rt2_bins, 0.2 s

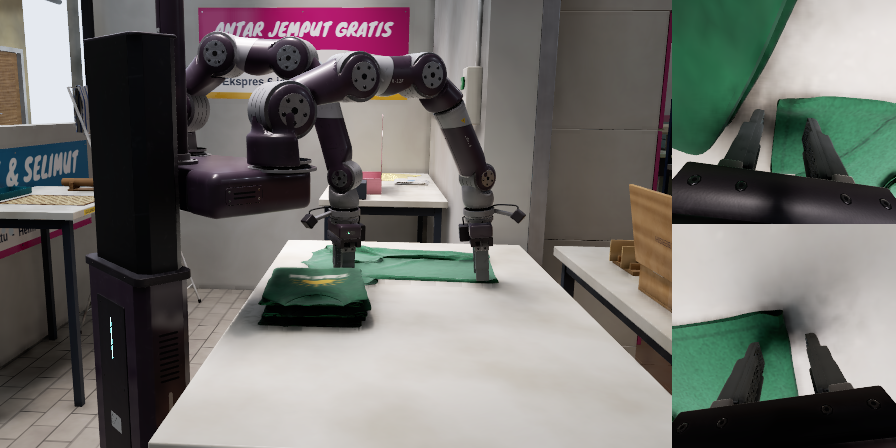R 550 -306 29, 11 -3 -99, -75 -66 -7, 47. L 286 -119 31, 3 4 -100, 41 91 5, 44. Base. Camera -655 -1134 400, 66 73 -18, 74 -67 1

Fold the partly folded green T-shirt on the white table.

0 128 128 127 128 128 128 126 128 128 127 128 128 128 136 128 128 128
